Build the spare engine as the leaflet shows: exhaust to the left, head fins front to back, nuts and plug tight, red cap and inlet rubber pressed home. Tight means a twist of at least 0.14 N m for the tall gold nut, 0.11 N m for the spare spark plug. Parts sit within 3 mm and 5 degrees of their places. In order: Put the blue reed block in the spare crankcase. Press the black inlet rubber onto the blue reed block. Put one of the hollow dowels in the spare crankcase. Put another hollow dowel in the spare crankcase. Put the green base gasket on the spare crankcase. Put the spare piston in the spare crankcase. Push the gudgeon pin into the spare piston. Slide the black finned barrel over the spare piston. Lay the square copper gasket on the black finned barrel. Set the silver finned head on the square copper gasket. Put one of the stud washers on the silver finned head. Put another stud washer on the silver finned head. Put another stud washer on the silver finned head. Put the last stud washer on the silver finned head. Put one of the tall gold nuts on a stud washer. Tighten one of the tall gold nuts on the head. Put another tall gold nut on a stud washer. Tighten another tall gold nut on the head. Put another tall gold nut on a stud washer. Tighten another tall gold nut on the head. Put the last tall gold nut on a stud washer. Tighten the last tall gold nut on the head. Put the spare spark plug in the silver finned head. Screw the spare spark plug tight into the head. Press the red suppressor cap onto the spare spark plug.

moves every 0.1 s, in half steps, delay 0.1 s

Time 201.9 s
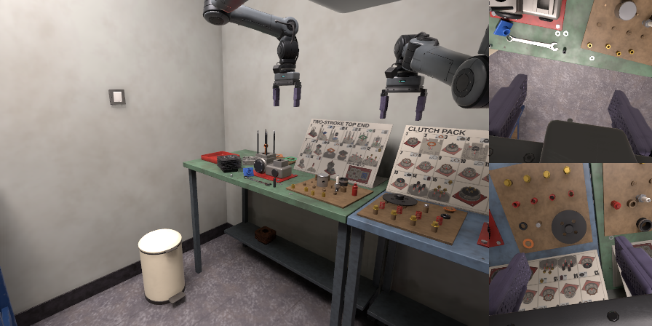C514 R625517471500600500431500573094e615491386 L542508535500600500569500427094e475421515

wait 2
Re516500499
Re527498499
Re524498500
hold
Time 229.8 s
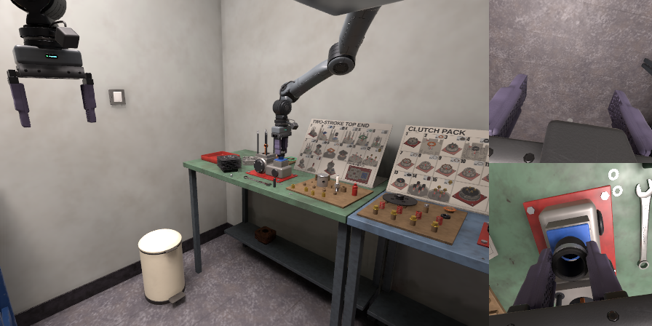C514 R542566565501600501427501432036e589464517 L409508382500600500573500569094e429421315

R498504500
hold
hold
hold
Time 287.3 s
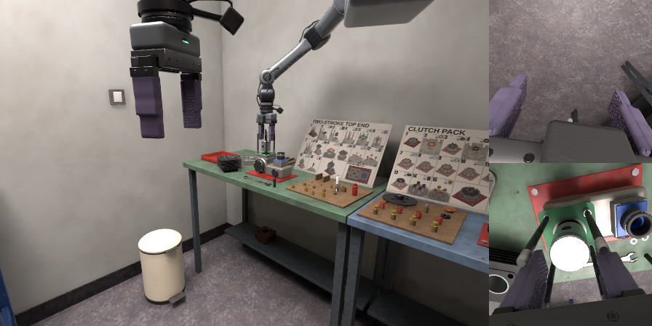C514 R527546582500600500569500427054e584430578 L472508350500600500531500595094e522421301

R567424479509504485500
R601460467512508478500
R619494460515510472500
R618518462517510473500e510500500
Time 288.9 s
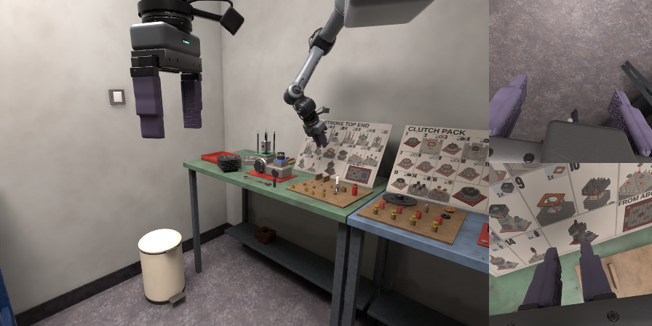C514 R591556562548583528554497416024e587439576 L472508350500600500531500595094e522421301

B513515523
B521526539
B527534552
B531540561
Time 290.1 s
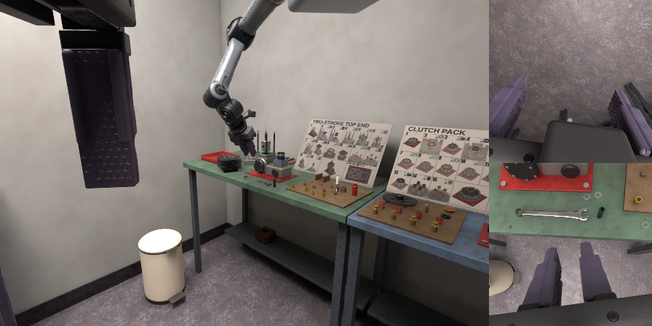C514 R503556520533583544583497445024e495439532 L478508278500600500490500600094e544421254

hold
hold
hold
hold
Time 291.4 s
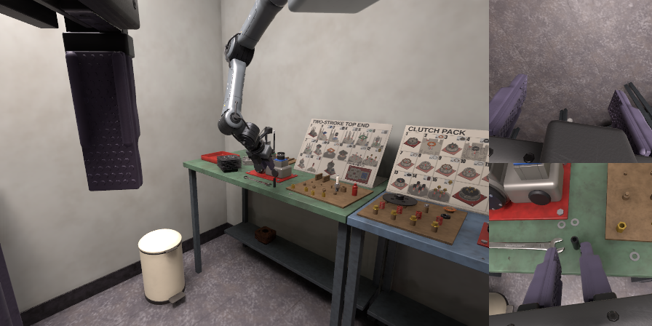C514 R527572522542571557580500441024e494459519 L478508279500600500490500600094e544421254

R502502500500500500500
hold
R500500500
hold
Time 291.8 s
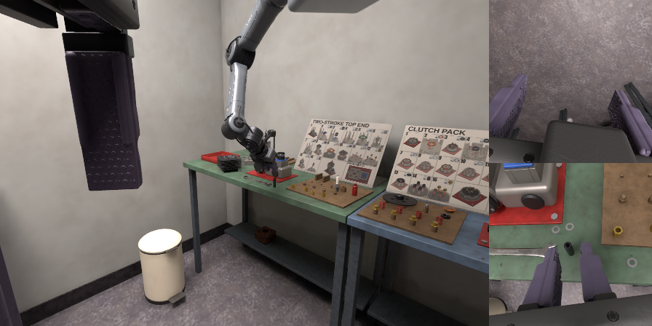C514 R528573522542571557580500440024e495460519 L478508279500600500490500600094e544421254

R499502504
R509518520
R520534538
R523544541
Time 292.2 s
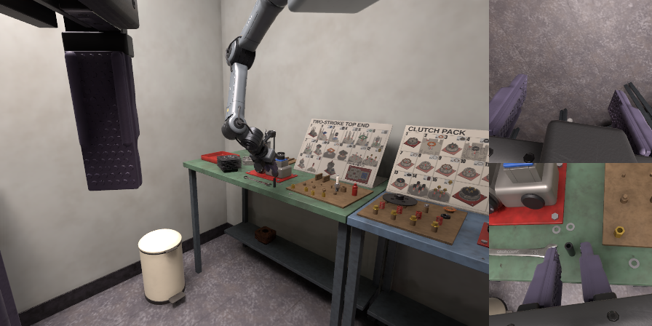C514 R529576525542571557580500440024e496461519 L478508279500600500490500600094e544421254

R518546534e507522485
R509540518
R499528504
R498514500
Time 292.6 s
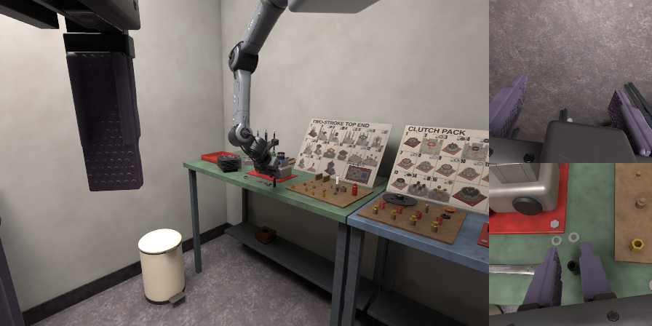C514 R532585531542571557580500440024e497466516 L478508279500600500490500600094e544421254

hold
hold
R500500500500500500476
hold
hold
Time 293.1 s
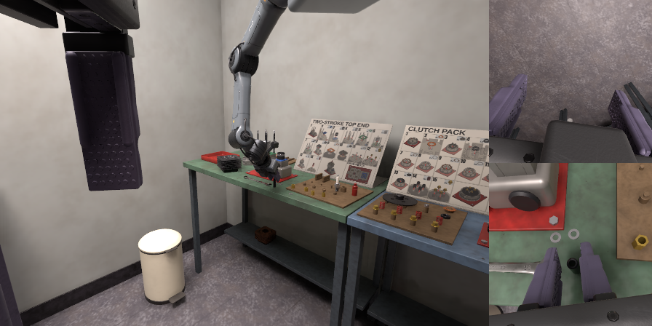C514 R532586531542571557580500440024e497466515 L478508279500600500490500600094e544421254

hold
hold
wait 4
R502500500
R504500501
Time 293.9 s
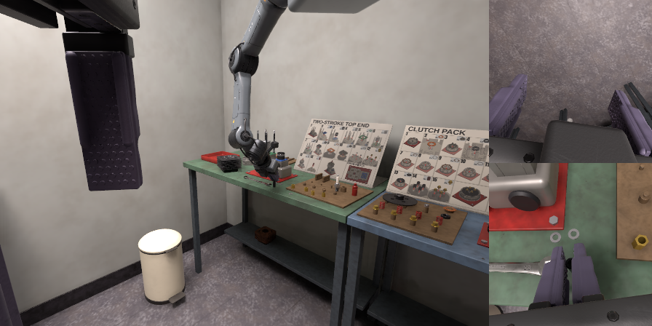C514 R532586531542571557580500440011e497466515 L478508279500600500490500600094e544421254

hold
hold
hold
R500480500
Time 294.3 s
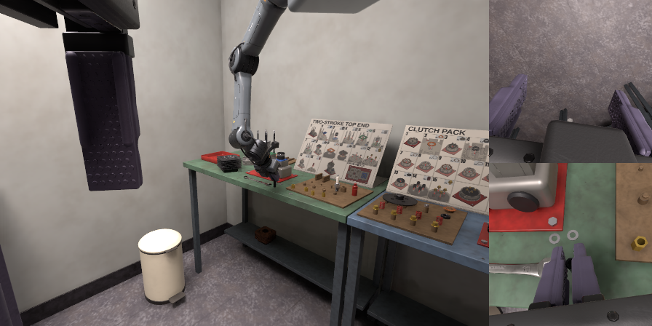C514 R532586531542571557580500440011e498466515 L478508279500600500490500600094e544421254

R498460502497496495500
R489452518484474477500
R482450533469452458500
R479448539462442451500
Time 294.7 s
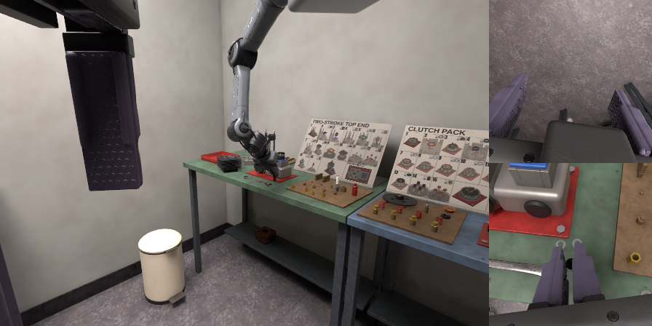C514 R530576535543571556588479458012e496457522 L478508279500600500490500600094e544421254

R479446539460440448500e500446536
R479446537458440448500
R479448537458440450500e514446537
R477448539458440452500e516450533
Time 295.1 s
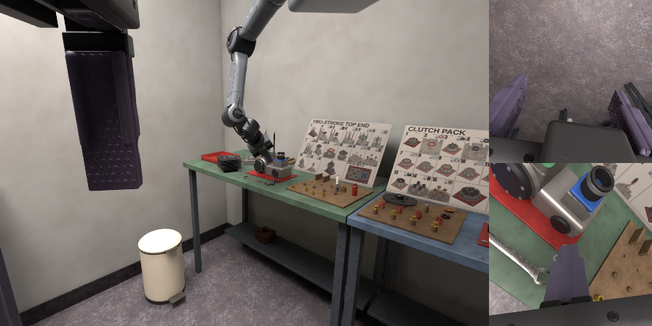C514 R525564543545571554579440513000e497445530 L478508279500600500490500600094e544421254

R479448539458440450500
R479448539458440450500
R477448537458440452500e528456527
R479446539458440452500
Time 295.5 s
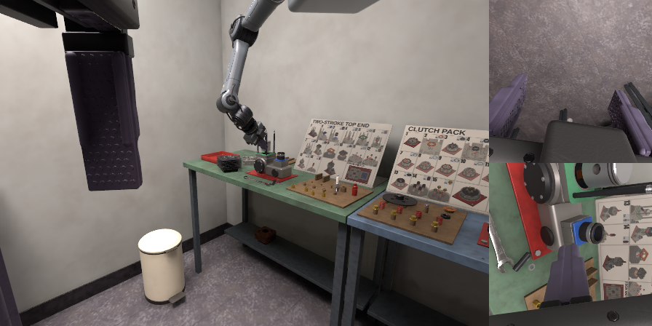C514 R520552552547571552536430562000e501434537 L478508279500600500490500600094e544421254

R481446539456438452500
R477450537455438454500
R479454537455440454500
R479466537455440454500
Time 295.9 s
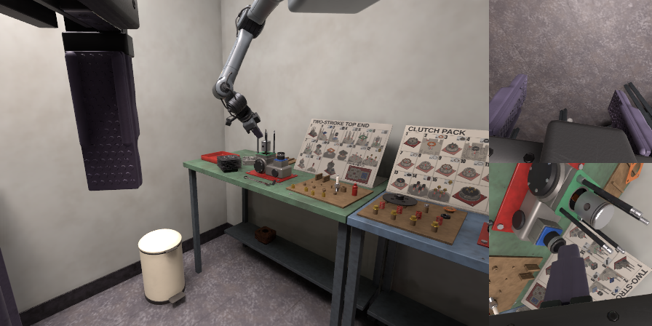C514 R516541560549571550477455586000e507425541 L478508279500600500490500600094e544421254

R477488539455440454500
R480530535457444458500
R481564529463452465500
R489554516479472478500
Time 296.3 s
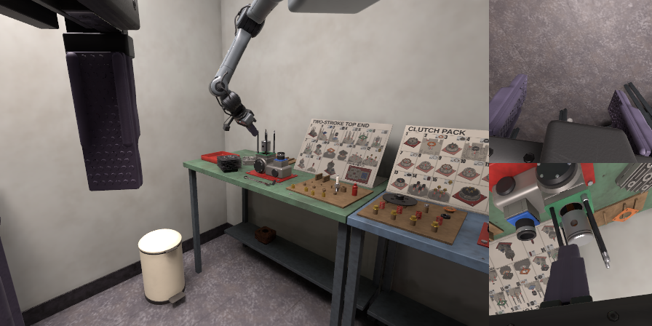C514 R511546568551571549434496575000e502429539 L478508279500600500490500600094e544421254

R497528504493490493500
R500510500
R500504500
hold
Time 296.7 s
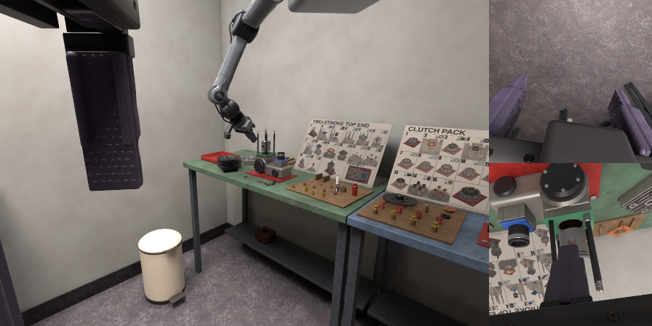C514 R511550569551570549431500573000e500432537 L478508279500600500490500600094e544421254

hold
R513528462485500518540
R526554423468500533540
R534560412463500538540
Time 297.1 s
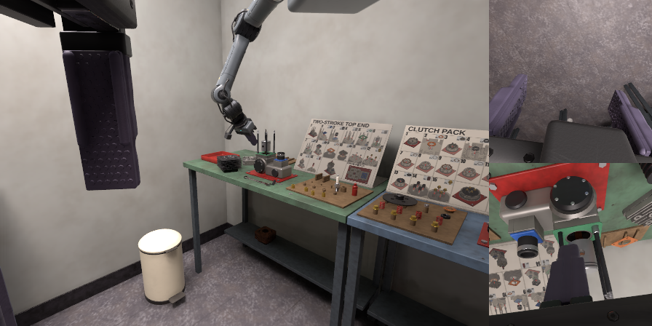C514 R513556560542581540431500572000e506429540 L478508279500600500490500600094e544421254

R528560411463500540540
R526558411463500540540
R524552419465500537535
R515530448478500523500
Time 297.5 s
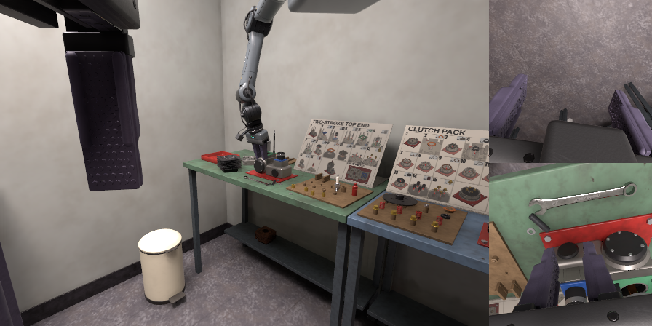C514 R519569541517597515431500572044e515426543 L478508279500600500490500600094e544421254

R506510479
hold
hold
hold
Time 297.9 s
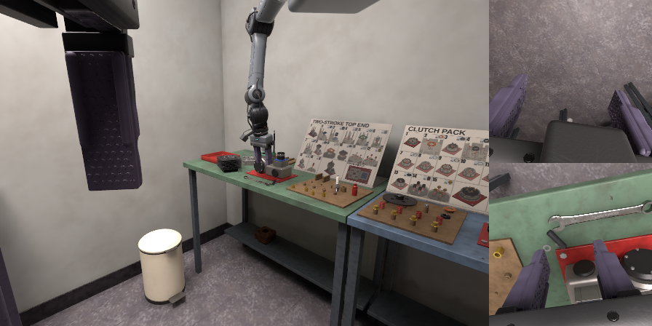C514 R520570539513598512431500572050e515427543 L478508279500600500490500600094e544421254

hold
R522522500504472499480
R542544501509444497500e494548487
R551552499509436495500e499558484
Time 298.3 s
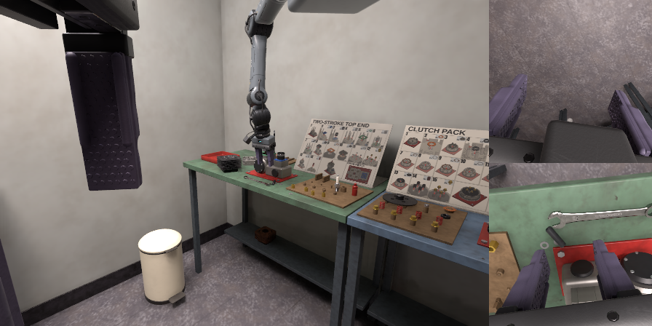C514 R524575539511598518417499556050e514432541 L478508279500600500490500600094e544421254

R546546502509440494500
R526528501507462497500
R510510500
hold
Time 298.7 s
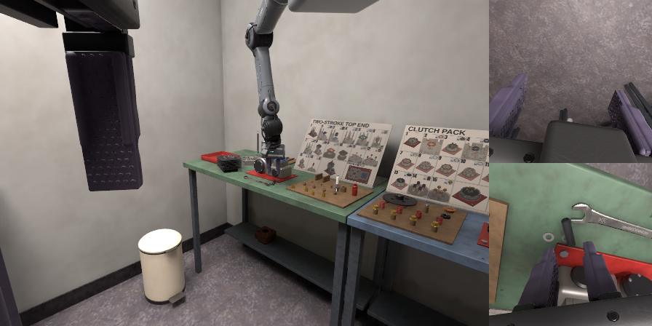C514 R531582539507597525405499530030e514440539 L478508279500600500490500600094e544421254

hold
hold
R504534513500500498488
R506562521
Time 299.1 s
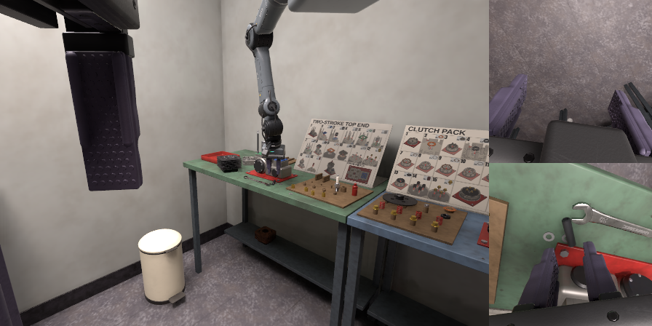C514 R531585541508597525405500530030e513443537 L478508279500600500490500600094e544421254

R506552511
R503526505
R500516502
R498516500
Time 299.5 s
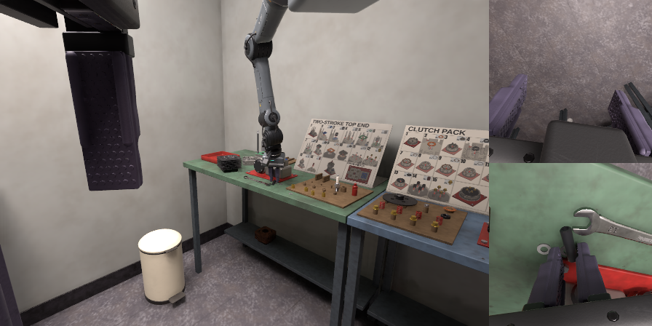C514 R532593542508597525405500530018e512451533 L478508279500600500490500600094e544421254

R498510498
hold
R500500502
R500500500500500500482
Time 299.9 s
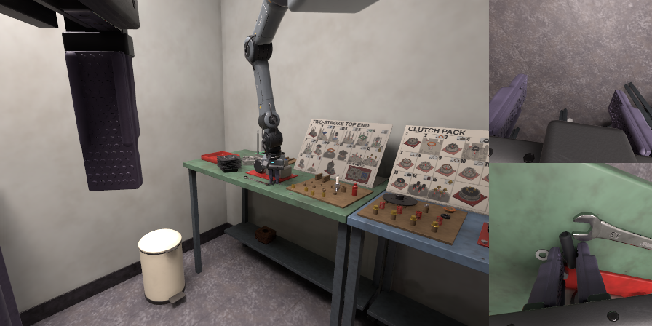C514 R532594542508597525405500530018e512452532 L478508279500600500490500600094e544421254

hold
hold
hold
hold
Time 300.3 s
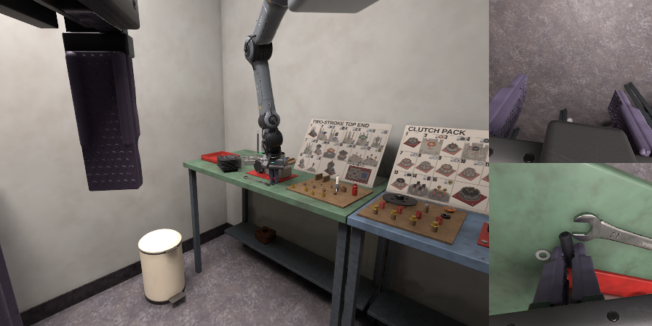C514 R532594542508597525405500530011e512452532 L478508279500600500490500600094e544421254

hold
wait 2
R501480496
R502462486
R516460466
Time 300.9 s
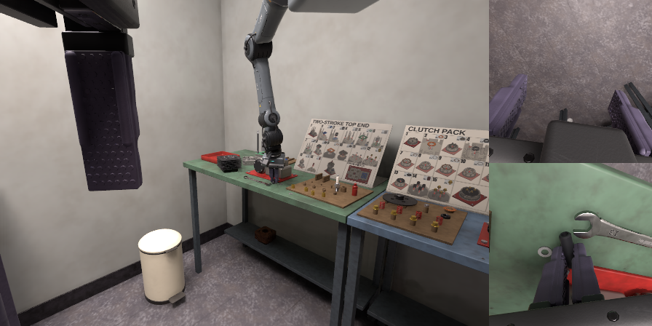C514 R532590541508597525405500530011e512448535 L478508279500600500490500600094e544421254

R535470441
R542478432500504502500
R543482439500510502500
R538490456498520500500
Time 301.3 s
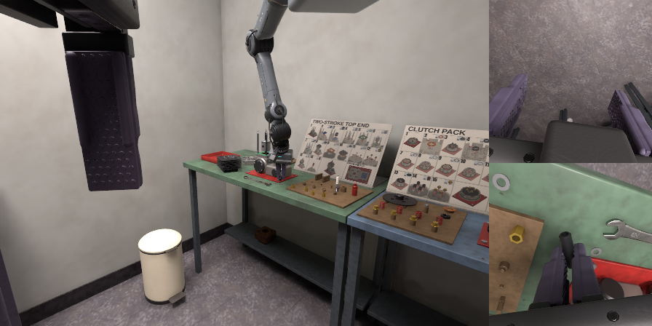C514 R541584528508597525406499534011e514446536 L478508279500600500490500600094e544421254

R532500467496528499500
R531504473498532502500
R531506475498534502500
R530506477498534502500
